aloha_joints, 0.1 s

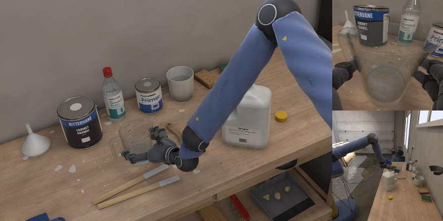R joints -54 135 11 113 -11 -63 -115, 878 -570 78, 85 -42 -33, -44 -90 1, 114, tips 0 -69 176, 15 69 178, -15 66 178. Torso joints 670. Camera 279 430 1174, 33 -70 -64, -93 -35 -10
[-0.943, 2.353, 0.194, 1.969, -0.197, -1.095, -2.010, 0.75, 0.000, -0.069, 0.176, 0.015, 0.069, 0.178, -0.015, 0.066, 0.178, 0.670]

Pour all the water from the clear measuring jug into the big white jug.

[-0.943, 2.353, 0.193, 1.969, -0.197, -1.095, -2.010, 0.73, 0.000, -0.065, 0.176, 0.015, 0.069, 0.178, -0.015, 0.067, 0.178, 0.670]
